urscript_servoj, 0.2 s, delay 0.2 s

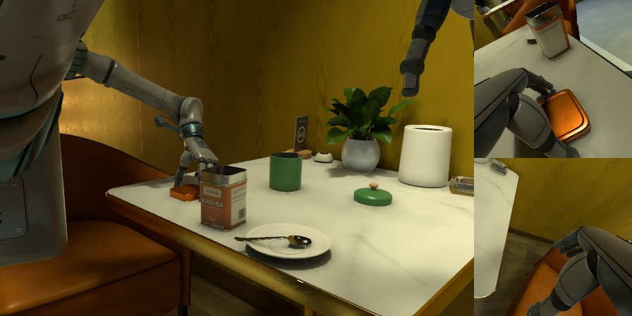R joints 157 62 49 113 67 91 -154, 514 -249 1047, 0 0 -100, 99 -15 0, 93, tips 15 -10 122, 21 103 119, 4 105 123, -13 105 119, -28 102 98. L joints 131 69 20 81 128 86 71, 445 386 767, -28 -9 -96, -31 95 0, 93, tips 15 10 122, 24 -104 119, 6 -105 123, -9 -31 78, -18 -32 70. Torso joints 681. Camera 107 -544 1058, 44 88 -21, 90 -44 2
servoj([2.7354, 1.0899, 0.8612, 1.9728, 1.1635, 1.5864, -2.6937]) # right
rq_move(0) # right
set_thumb([0.015, -0.010, 0.122]) # right
set_index([0.021, 0.103, 0.119]) # right
set_middle([0.004, 0.105, 0.123]) # right
set_ring([-0.013, 0.105, 0.119]) # right
set_little([-0.028, 0.102, 0.098]) # right
servoj([2.2894, 1.1974, 0.3538, 1.4165, 2.2307, 1.5044, 1.2312]) # left
rq_move(0) # left
set_thumb([0.015, 0.010, 0.122]) # left
set_index([0.024, -0.104, 0.119]) # left
set_middle([0.006, -0.105, 0.123]) # left
set_ring([-0.009, -0.031, 0.078]) # left
set_little([-0.018, -0.032, 0.070]) # left
set_torso([0.681])

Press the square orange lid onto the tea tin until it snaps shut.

servoj([2.2903, 1.1977, 0.3534, 1.4172, 2.2302, 1.5045, 1.2316]) # left
rq_move(33) # left
set_thumb([0.015, -0.001, 0.122]) # left
set_index([0.024, -0.091, 0.122]) # left
set_middle([0.006, -0.096, 0.123]) # left
set_little([-0.018, -0.033, 0.070]) # left
